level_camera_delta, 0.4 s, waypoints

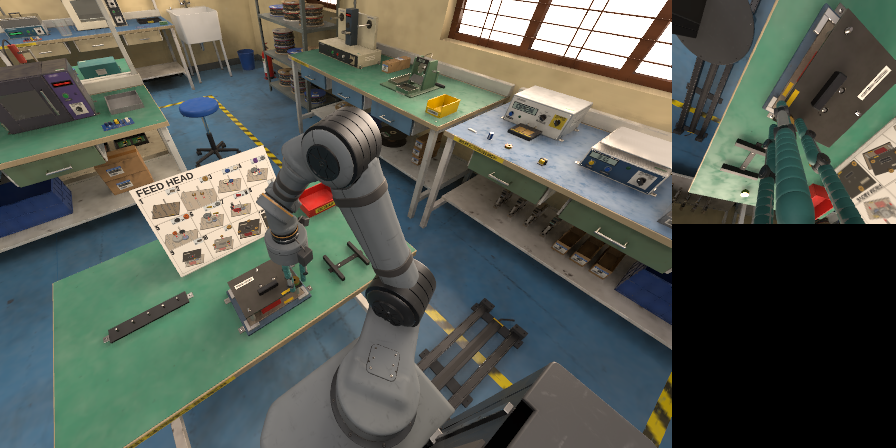R -119 677 424, 0 100 0, -93 0 -36, 35. Base. Camera 761, 0 72 69, 100 0 0

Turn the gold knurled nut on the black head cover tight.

R500500500500601500482 B500501500
